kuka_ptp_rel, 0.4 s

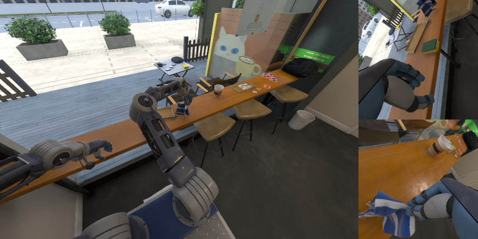R joints -14 67 -75 82 54 52 22, 742 -427 148, -2 13 -99, 18 -98 -13, 0, tips 13 34 106, 19 43 106, 3 40 106, -11 38 102. L joints 89 53 101 140 116 -32 -169, 540 132 196, 0 0 -100, -75 67 0, 28, tips 12 -19 104, 18 -60 105, 3 -59 105, -10 -60 102. Torso joints 621. Head -28 46. Camera 133 -38 714, 61 -33 -72, -48 -88 0

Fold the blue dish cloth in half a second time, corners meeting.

R: PTP_REL {A1 0.09, A2 -0.20, A3 -0.18, A4 -0.36, A5 -0.35, A6 0.75, A7 0.45}
L: GRIP(28.0)
